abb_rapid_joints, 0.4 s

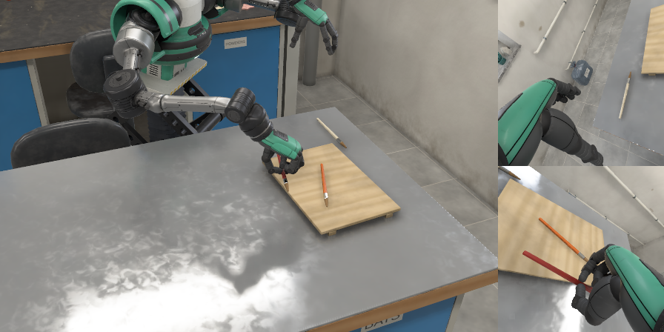R joints 66 67 -44 72 -91 67 150, 590 -467 84, 2 -5 -100, 90 44 0, 0, tips 17 37 106, 19 55 108, 6 45 63, -10 42 56, -22 42 51. L joints 85 12 -52 103 42 -115 62, 501 -15 224, 0 0 -100, -100 0 0, 96, tips 15 12 123, 21 -106 124, 4 -106 125, -13 -107 122, -28 -104 102. Torso joints 225. Camera 947 -1498 861, -33 76 -57, 92 40 0
T_ROB_R: MoveAbsJ [66.3,66.9,-43.8,72.2,-91.5,67.4,149.7], vmax, fine, tool0;
T_ROB_R: g_MoveTo 0.0;
T_ROB_R: Set_thumb [17.5,36.6,106.0];
T_ROB_R: Set_index [19.0,54.9,108.0];
T_ROB_R: Set_middle [6.4,44.5,62.8];
T_ROB_R: Set_ring [-10.1,42.4,56.1];
T_ROB_R: Set_little [-21.8,41.6,50.6];
T_ROB_L: MoveAbsJ [84.8,12.3,-51.9,103.1,41.5,-115.2,61.7], vmax, fine, tool0;
T_ROB_L: g_MoveTo 96.0;
T_ROB_L: Set_thumb [15.0,12.0,123.1];
T_ROB_L: Set_index [21.1,-105.7,124.2];
T_ROB_L: Set_middle [4.0,-106.2,125.3];
T_ROB_L: Set_ring [-12.5,-106.9,121.5];
T_ROB_L: Set_little [-28.1,-104.4,102.2];
Set_torso [225.1];

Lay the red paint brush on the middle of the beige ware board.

T_ROB_R: MoveAbsJ [73.9,50.7,-48.6,60.8,-103.9,65.2,158.6], vmax, fine, tool0;
T_ROB_R: Set_thumb [18.0,42.2,103.4];
T_ROB_R: Set_index [20.0,49.0,104.5];
T_ROB_R: Set_middle [6.5,44.5,62.7];
T_ROB_R: Set_ring [-10.6,41.8,56.8];
T_ROB_R: Set_little [-21.4,41.6,50.6];
